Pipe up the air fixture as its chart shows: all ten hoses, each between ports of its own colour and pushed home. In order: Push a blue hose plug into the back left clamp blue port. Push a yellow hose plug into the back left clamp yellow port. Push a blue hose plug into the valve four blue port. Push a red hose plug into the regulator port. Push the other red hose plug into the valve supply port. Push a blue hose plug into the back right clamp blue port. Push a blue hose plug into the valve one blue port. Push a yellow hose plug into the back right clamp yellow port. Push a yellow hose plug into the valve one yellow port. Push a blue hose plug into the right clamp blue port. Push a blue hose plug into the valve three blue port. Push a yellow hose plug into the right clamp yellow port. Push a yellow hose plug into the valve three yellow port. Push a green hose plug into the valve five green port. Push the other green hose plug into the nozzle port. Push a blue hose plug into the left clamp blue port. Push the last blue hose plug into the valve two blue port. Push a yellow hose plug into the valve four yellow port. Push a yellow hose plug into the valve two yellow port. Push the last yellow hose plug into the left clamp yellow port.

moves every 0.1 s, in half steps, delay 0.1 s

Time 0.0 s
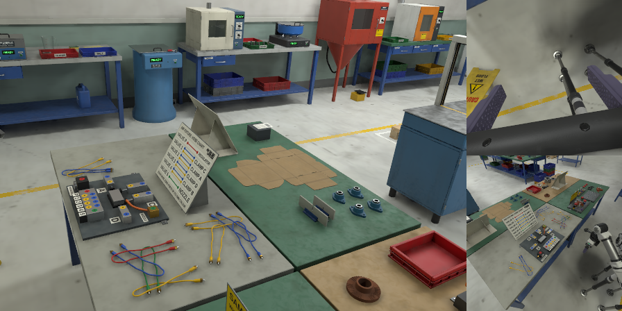C525 R278682579500600500535500406110e198665574

hold
B500502500
B501506500
B502512500
B502518500
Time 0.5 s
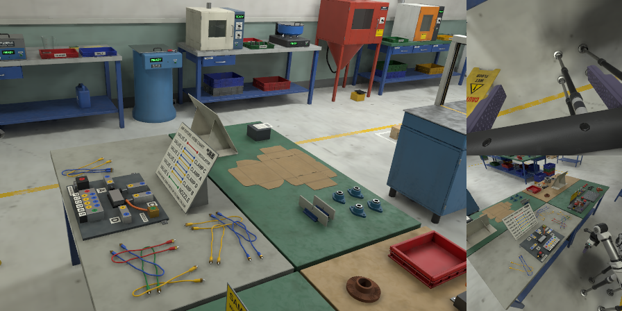C525 R277681581500600500535500406110e197665576

B503525500
B503530500
B504535500
B504538500
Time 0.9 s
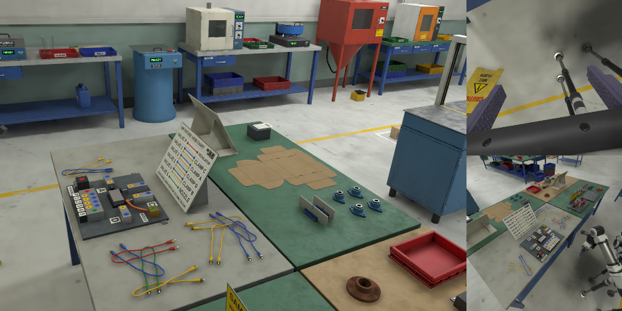C525 R275682592500600500535500406110e194665587

B505541500
B505543500
B506545500
B506545501
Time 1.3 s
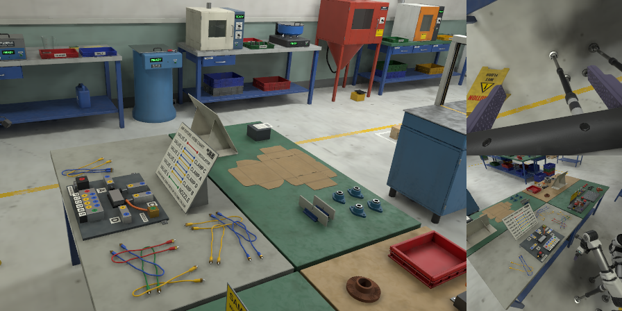C525 R270682612500600500535500406110e190665604

B505544501
B505542500
B505540500
B505536500
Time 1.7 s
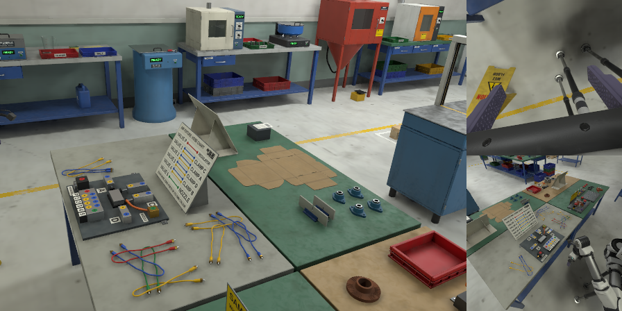C525 R266682628500600500535500406110e186665621

B504532500
B503527500
B502522500
B502516500
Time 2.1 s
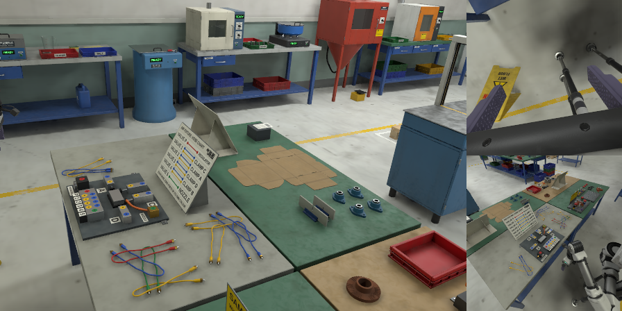C525 R263682639500600500535499406110e184665633

B501510500
hold
hold
hold
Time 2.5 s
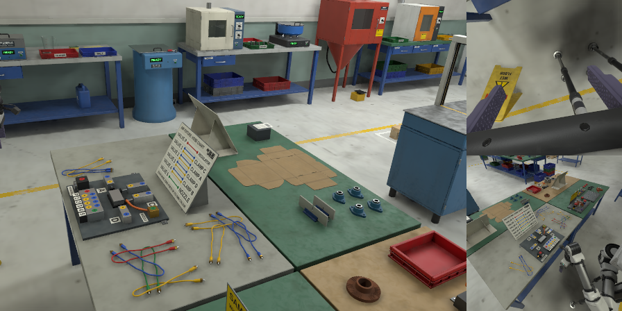C525 R263682640500600500535500406110e183665635

hold
hold
hold
hold
R523508503501500497500e501474497
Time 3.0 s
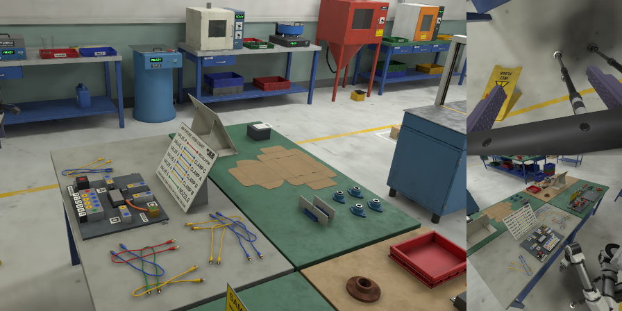C525 R263682640500600500535500406110e183665635

R551518507502502495500e507446497
R579530508503504492500e520424500
R597538510504504488500e538436514
R606540510504504488500e557468533
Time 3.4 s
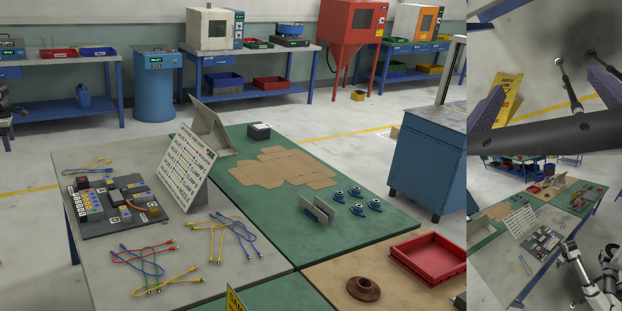C525 R277687642505600501533500406110e187652636

R608540509505504485500e569496545
R610542509505504485500e574512547
R610540509505502485500e577512546
R610544509505502487500e584534545
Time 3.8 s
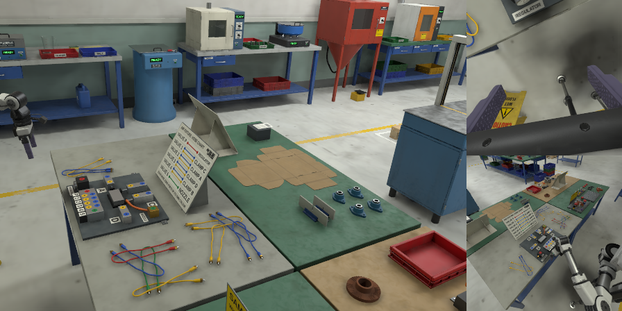C525 R301696644515599504531500405110e201653645

R612540508505504487500
R613542505503504486500
R613540507503504486500
R612540508503504486500e583524524
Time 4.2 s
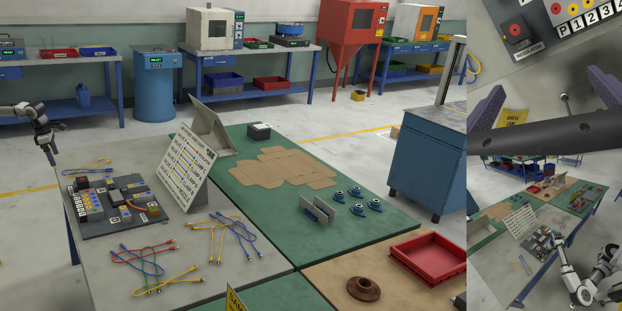C525 R321703646522597506529499404110e219660653

R608538509505504487500e579520519
R588530509504502490500e564518513
R561522507503502492500e544516508
R532512504e519510503
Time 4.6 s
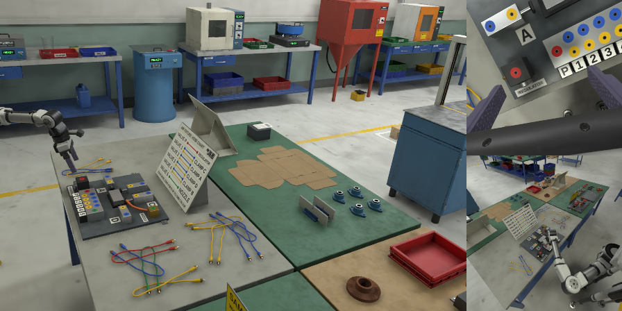C525 R339710648529595508526500404110e232663656

hold
hold
hold
hold
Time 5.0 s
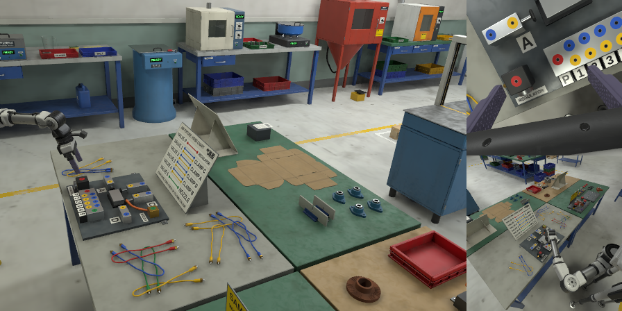C525 R340710648530595508526500404110e233663656

R503500503497492497500
R507500506496484495500
R509498511492476492500
R512498512490470491500
R512498514487466490500
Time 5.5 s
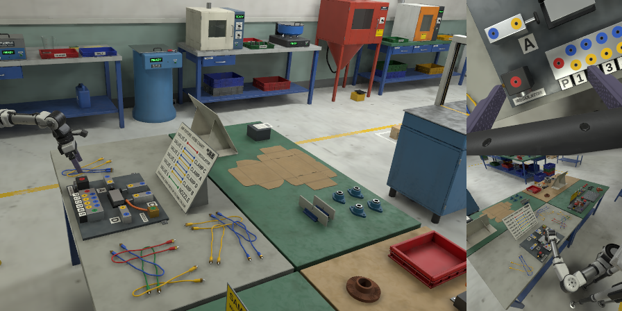C525 R341710650533594508541493409110e233665656

R514500514488466492500e503506501
R514500514488468492500e498504501
R514500514487468490500e498506501
R512500514485468491500
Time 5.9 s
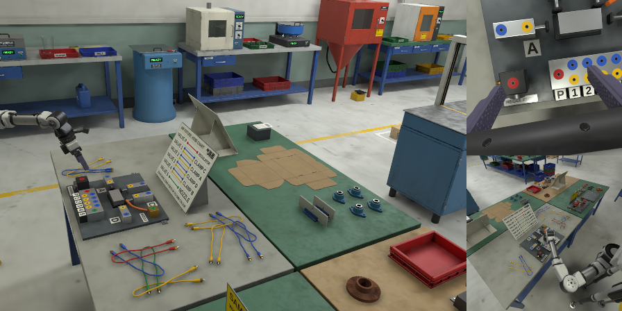C525 R344710653537593508558484420110e233667657

R512498514485468491500
R512500514485468491500
R512498512485468491500
R512498512485468491500
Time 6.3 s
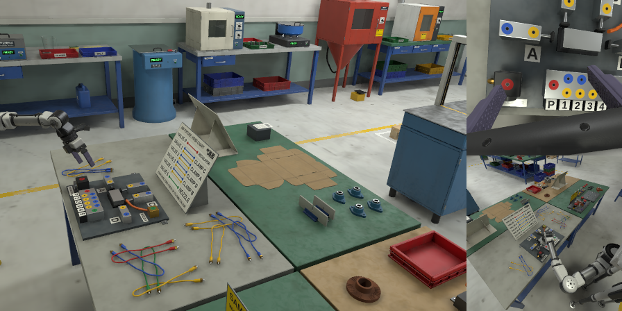C525 R346710656541591507573472437110e233670657

R512498514485468491500e500508500
R514500514484468492500e498508501
R514500512484470492500e501510502
R510500509486476493500e501510502
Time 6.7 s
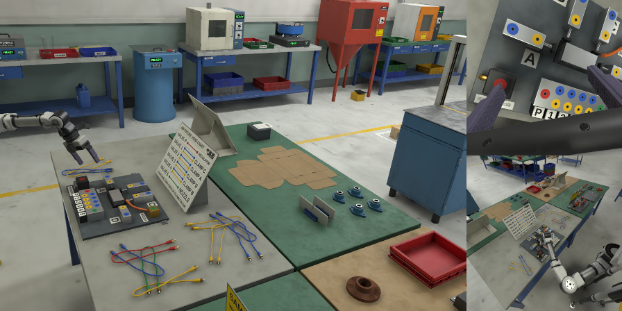C525 R349709658545589507583462459110e233672657

R506500508491482495500
R503498507
hold
R500500500500500500500
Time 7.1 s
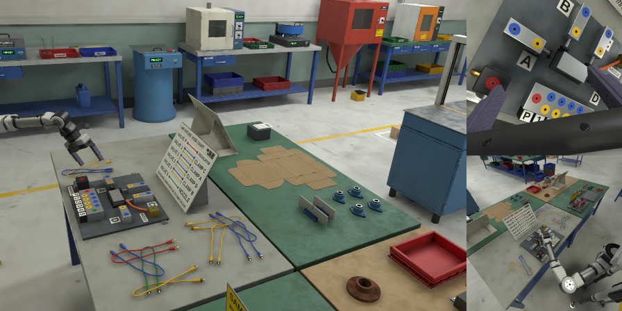C525 R350709660547588507585457470110e233673657

hold
hold
R500502504497494497497
R498504512491486495495
R497504519487478495500
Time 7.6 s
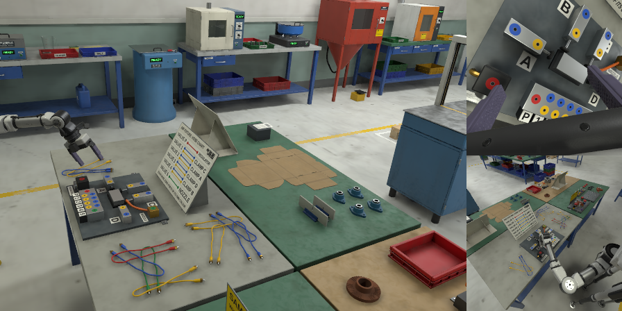C525 R350710661548587507586454477105e233674657

R494506522484472494497
R494506522484470492500
R495508524482468492497e484516498
R497508523482470492500e484514498
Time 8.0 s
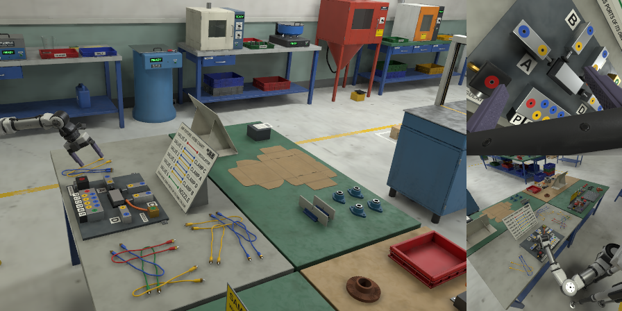C525 R348711666551586507586449501099e230677656

R497508525482470492497
R495506524481470491500
R495506524481470491500
R495508524481470491500
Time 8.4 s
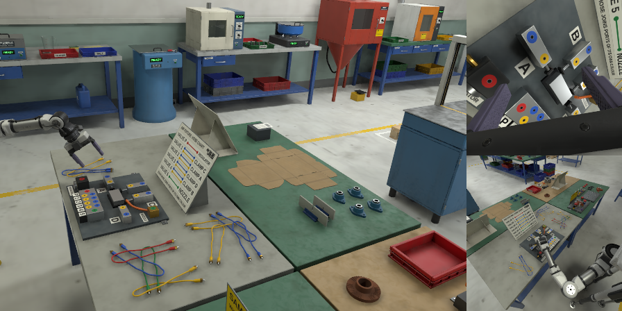C525 R347713670555583507579445526096e228681656

R495508526480472493495
R494508526480472493500e490514496
R495506524479472491497e490512496
R495506524479470491500
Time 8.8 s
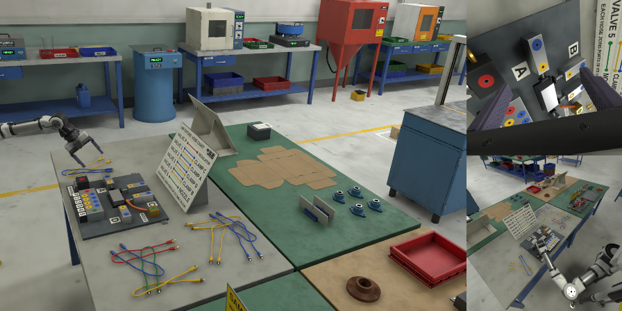C525 R346714675558581506570446546088e226685655

R496508521479472491497
R497506523480472493500
R496506521479472491500
R496506521477472492500
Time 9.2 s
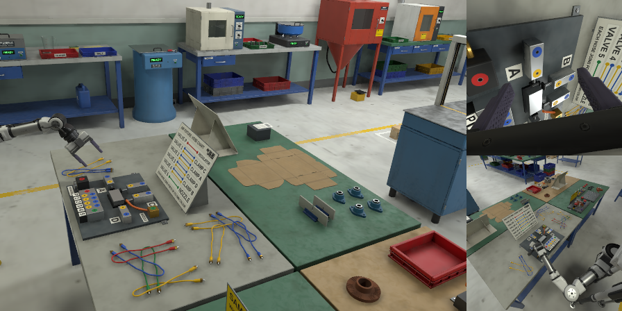C525 R346715679561579507556451566085e224689654

R497506523477474492495
R498504520482480494500
R499504513490486496500e496504500
R499502507495492498500
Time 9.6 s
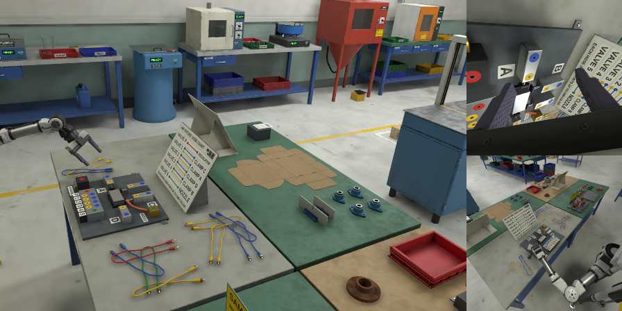C525 R345717683564576506542458580080e224692653

hold
hold
hold
R498500510497494497493
R494500522492488492486
